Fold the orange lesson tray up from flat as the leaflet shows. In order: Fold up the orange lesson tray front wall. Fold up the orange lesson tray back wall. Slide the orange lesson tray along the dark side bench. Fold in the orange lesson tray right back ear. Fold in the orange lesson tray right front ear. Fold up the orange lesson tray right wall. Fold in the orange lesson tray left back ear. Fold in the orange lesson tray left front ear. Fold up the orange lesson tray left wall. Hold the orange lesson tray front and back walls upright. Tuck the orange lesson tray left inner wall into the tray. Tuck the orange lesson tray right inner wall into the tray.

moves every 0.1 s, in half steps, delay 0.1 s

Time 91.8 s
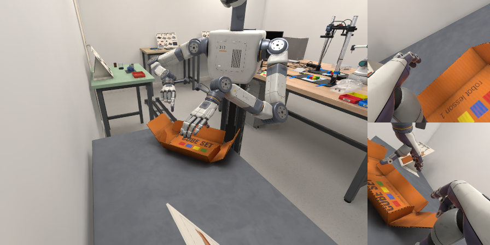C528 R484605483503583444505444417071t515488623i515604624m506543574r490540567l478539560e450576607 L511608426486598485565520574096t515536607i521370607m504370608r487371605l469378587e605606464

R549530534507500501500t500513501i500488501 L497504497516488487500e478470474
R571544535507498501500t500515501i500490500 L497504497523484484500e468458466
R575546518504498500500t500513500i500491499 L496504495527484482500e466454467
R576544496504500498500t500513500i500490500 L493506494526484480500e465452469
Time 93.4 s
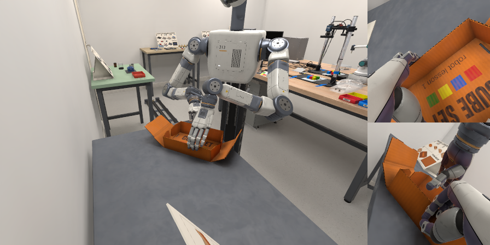C528 R519623459504586449506449414000t516538622i518548622m506543572r490540564l479539558e476615576 L516619435507599513549485586096t515536606i521368605m504369608r488369604l469375583e603594454

Rt504525488i504479487m500500497r500500497l500500498 L502522504481500510500i500504503
R501500517t504524489i504481489m500500497r500500497l500500498 L501520502486500508500
R501502543t504521491i503485491m500500497r500500497l500500498 L500522500491502504500i500505504
R500504561t501497502i498510503m500500502r500501504l500500504 Lt500498502
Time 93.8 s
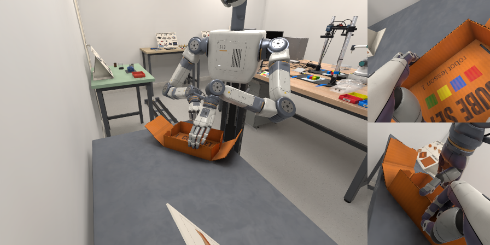C528 R519622462503586448506448415000t514539622i518548622m506544569r490540561l479539555e476615576 L516620436500600503550497587096t515538604i521368605m504370608r488369604l469375583e608597455

R498504566i498510503 Lt500498503
R499504548 Li501504503
R500502520m500500502r500500502l500500502 Lt500497503
Ri500501501m500500502 L500522496t500497504
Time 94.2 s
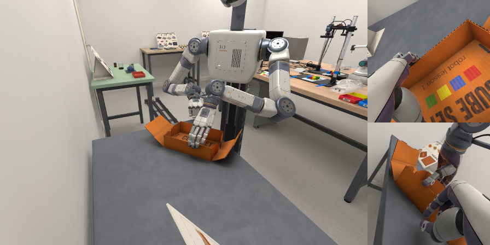C528 R519623474503586448506448415000t515537624i516557625m506544571r490541565l479539559e475612590 L516620436501600504550496586096t515538604i520370607m504370608r488369604l469375583e608597455

Rm500500502
Rm500500502 Li501505503
Lt499496504
Lt499496505
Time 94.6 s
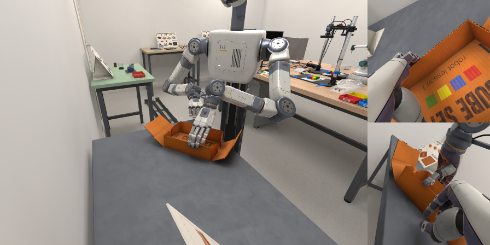C528 R519623474503586449506448415000t515536624i516558626m506543574r490540566l479539560e475612590 L517620436501600504550496586096t516538605i521370607m504370608r488369604l469375583e608597455

R498502494 Lt499495505i501504503
hold
Li502503502
Lt498495505
hold
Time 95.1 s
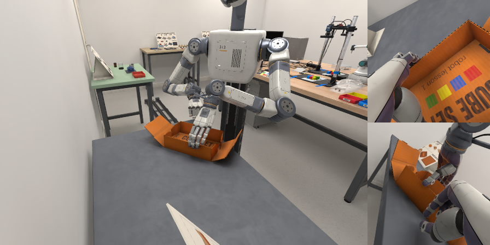C528 R519623474503586449506448415000t515536624i516557626m506543574r490540566l479539560e475612590 L517620436501600504550496586096t516538605i521371607m504370608r488369604l469375583e608597455

R489500505t500493500i499507499
R457496527498498501500t500487500i499513499 Lt498494506
R425494549497498499500i499512500
R407494561497498499500 Li501502502
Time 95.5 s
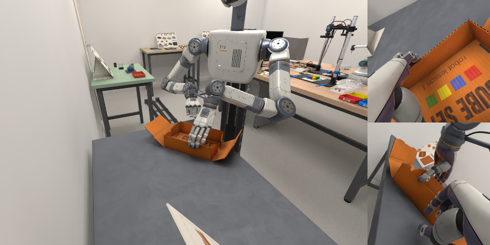C528 R513622478503585448507448415012t515528624i515566625m506544574r490540566l479539560e472609594 L517620435501600504550496586096t516538605i522371607m504370608r488369604l469375583e607597455

R404492560496498500500 Li500502502
R400494551
R397496539497500499500
R395500529497500499500
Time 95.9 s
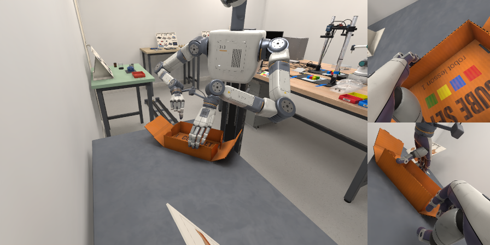C528 R493620490504584446508445417018t515523624i515570625m506544574r490540566l479539560e460587612 L516620436501600504550496586096t515538605i521370607m504370608r488369604l469375583e608597455

R392504522496502500500 Li501503502
R398506506496502500500
R408508489496502500500
R426508458496502500500
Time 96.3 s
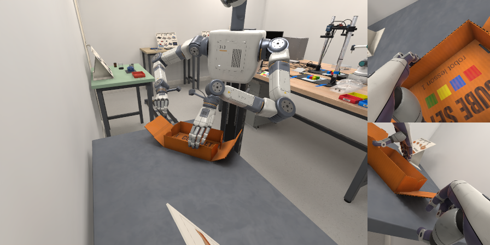C528 R471620494505582443507443418019t515523624i515570625m506544574r490540566l479539560e456572619 L516620436501600504550496586096t515538605i521370607m504370608r488369604l469375583e608597455

R445508432 Lt498493506
R466504421496500502500
R486500421496498500500
R513494427497496499500
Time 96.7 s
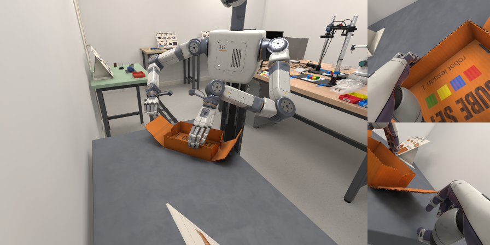C528 R461621481505580440507440420019t515523624i515570625m506544574r490540566l479539560e450574608 L516620436501600504550496586096t515538605i521370607m504370608r488369604l469375583e607597455

R529488431498494501500
R544484440498486501500 Lt499493506
R550480448497476499500
R547478456500470500500
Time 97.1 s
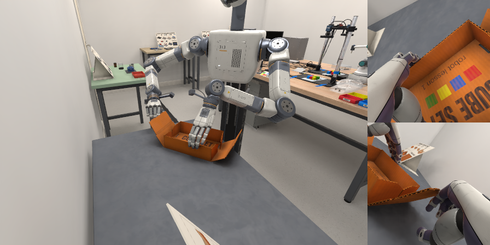C528 R468618467510579439513439422019t515523624i515570625m506544574r490540566l479539560e445576594 L516620436501600504550496586096t515538604i521370607m504370608r488369604l469375583e607597455

R539480464503470501500
R535480470504470500500e473442437
R533484471505468502500 Li501503501
R531488471509466505500
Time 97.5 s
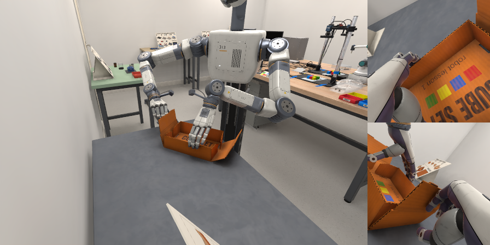C528 R478614461523580444530440426018t515523624i515570625m506544574r490540566l479539560e439565580 L516620436501600504550496586096t515538604i521370607m504370608r488369604l469375583e607597455

R528490473514466507500
R524494475517468510500
R525498476518468512500 Li501502502
R527502478519468514500i500505501
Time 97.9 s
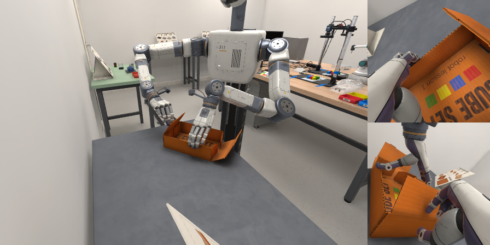C528 R483612456529586458551449431016t515523624i515566624m506543574r490540566l479539560e436551565 L516620436502600504550496586096t514537604i521371607m504370608r488369604l469375583e607598455

R524510479520470517500i500507501 Lt500492506
R518518481521472519500i500508501
R513524486519474518500
R508532488516476517500i499506501 Lt500492507
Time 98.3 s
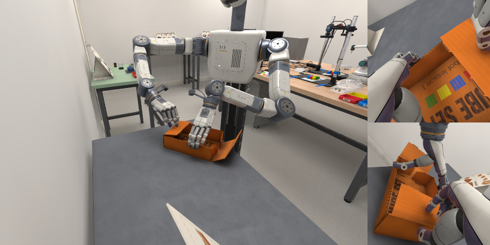C528 R487613454525594477570466438018t515523624i515570625m506544574r490540566l479539560e439539549 L516621436502600504550496586096t514537604i521370607m504370608r488369604l469375583e607598455

R503540492515484515500
R500538496512492512500i500501501
R498524496
Ri500498500
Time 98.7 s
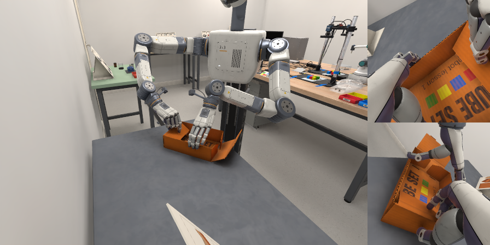C528 R487620453517598488579479443021t515523624i515575626m506544574r490540566l479539560e443536538 L517621436502600504550496586096t515538605i522370607m504370608r488369604l469375583e607598455

Ri500496500
Lt499492507i500502502
R499506498501500502500t500507500i500497499
R499506498501498502500t500510500
